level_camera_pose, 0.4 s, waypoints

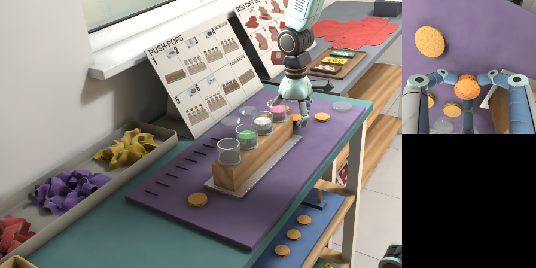R 213 620 1137, 0 100 1, -74 0 -68, 38, tips 0 -28 132, 21 11 132, -26 13 132. Base. Camera 651, -5 48 87, 99 10 0
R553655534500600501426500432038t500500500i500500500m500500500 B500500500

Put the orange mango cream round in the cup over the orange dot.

R551634531500600500426500433023t500504498i490496495m510497496
